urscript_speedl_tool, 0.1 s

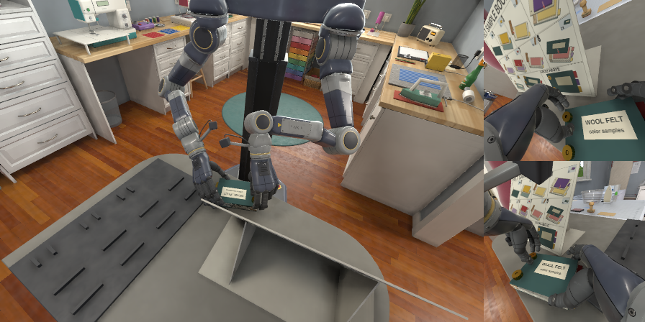R -18 566 464, 68 72 -13, -11 -8 -99, 92, tips 18 1 124, 21 114 119, 1 101 127, -13 115 117, -28 112 97. L 82 553 414, -2 100 0, -24 0 97, 34, tips 15 -23 124, 24 -71 125, 6 -71 125, -10 -40 66, -21 -39 59. Base. Camera 597, 5 69 73, 100 -7 0

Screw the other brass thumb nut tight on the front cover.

speedl(in_tool([-0.004, 0.000, -0.002, 0.00, 0.00, 0.00]), a=5) # right
rq_move(50) # right
set_thumb([0.000, 0.000, 0.000]) # right
set_index([0.000, 0.000, 0.000]) # right
set_middle([0.000, 0.000, 0.000]) # right
set_ring([0.000, 0.000, 0.000]) # right
set_little([0.000, 0.000, 0.000]) # right
speedl(in_tool([0.001, 0.002, -0.005, -0.02, -0.02, -0.09]), a=5) # left
rq_move(166) # left
set_thumb([0.000, 0.000, 0.000]) # left
set_index([0.000, 0.000, 0.000]) # left
set_middle([0.000, 0.000, 0.000]) # left
set_ring([0.000, 0.000, 0.000]) # left
set_little([0.000, 0.000, 0.000]) # left
set_base([0.000, 0.000, 0.00])
